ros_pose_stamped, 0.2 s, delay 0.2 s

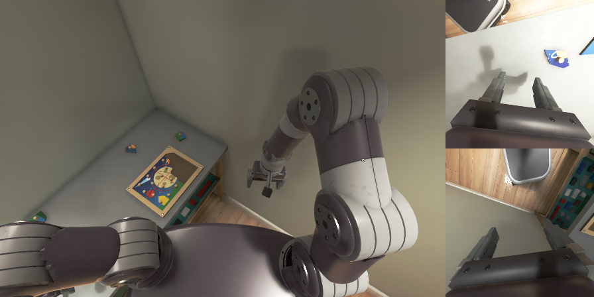R 327 -123 923, 0 0 -100, 0 100 0, 94. L -42 510 823, 0 0 -100, -61 79 0, 58. Base. Camera 11 6 1605, 56 3 -83, 6 -100 0
right_pose: {position: {x: 0.3266, y: -0.1228, z: 0.9228}, orientation: {x: 0.000, y: -1.000, z: 0.001, w: 0.001}}
right_gripper: {position: 0.0940}
left_pose: {position: {x: -0.0417, y: 0.5105, z: 0.8232}, orientation: {x: -0.323, y: 0.946, z: -0.001, w: 0.000}}
left_gripper: {position: 0.0577}
base: {forward: 0.0000, left: 0.0000, turn_left: 0.000}

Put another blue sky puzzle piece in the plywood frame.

right_pose: {position: {x: 0.3268, y: -0.1230, z: 0.9227}, orientation: {x: 0.000, y: -1.000, z: 0.000, w: 0.001}}
left_pose: {position: {x: -0.0756, y: 0.5238, z: 0.8214}, orientation: {x: -0.323, y: 0.946, z: 0.000, w: -0.001}}
